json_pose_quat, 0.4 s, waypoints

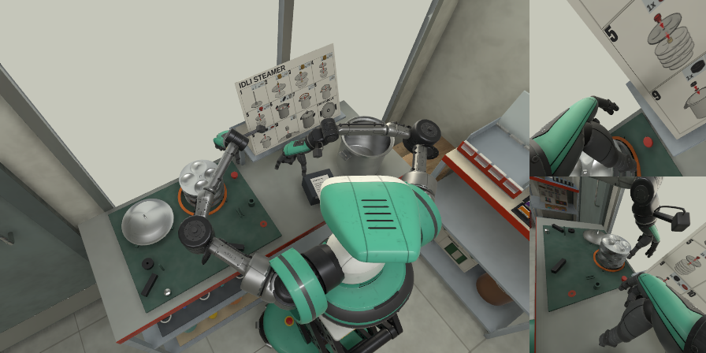R 428 -39 214, -18 19 -97, 73 68 0, 60, tips 16 -4 125, 15 98 126, 6 43 74, -10 40 66, -22 39 60. L 625 104 200, 1 0 -100, -100 1 -1, 94, tips 15 7 124, 23 -102 125, 6 -102 125, -10 -40 66, -22 -39 59. Base. Camera -119 395 1252, 46 -27 -84, -51 -86 0
{"right": {"position": [0.428, -0.039, 0.214], "rotation": [0.120, -0.397, -0.909, -0.051], "gripper": 0.060, "thumb": [0.016, -0.004, 0.125], "index": [0.015, 0.098, 0.126], "middle": [0.006, 0.043, 0.074], "ring": [-0.010, 0.040, 0.066], "little": [-0.022, 0.039, 0.060]}, "left": {"position": [0.625, 0.104, 0.200], "rotation": [0.001, -0.704, 0.710, -0.004], "gripper": 0.094, "thumb": [0.015, 0.007, 0.124], "index": [0.023, -0.102, 0.125], "middle": [0.006, -0.102, 0.125], "ring": [-0.010, -0.040, 0.066], "little": [-0.022, -0.039, 0.059]}, "base": [0.000, 0.000, 0.000]}

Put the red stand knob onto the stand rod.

{"right": {"position": [0.429, -0.039, 0.214], "rotation": [0.120, -0.399, -0.907, -0.053], "thumb": [0.015, -0.004, 0.125], "little": [-0.021, 0.039, 0.060]}, "left": {"position": [0.627, 0.103, 0.100], "rotation": [0.001, -0.702, 0.712, -0.002], "gripper": 0.054, "thumb": [0.015, -0.013, 0.124], "index": [0.023, -0.082, 0.126], "middle": [0.007, -0.081, 0.125], "ring": [-0.010, -0.041, 0.066], "little": [-0.021, -0.039, 0.058]}}
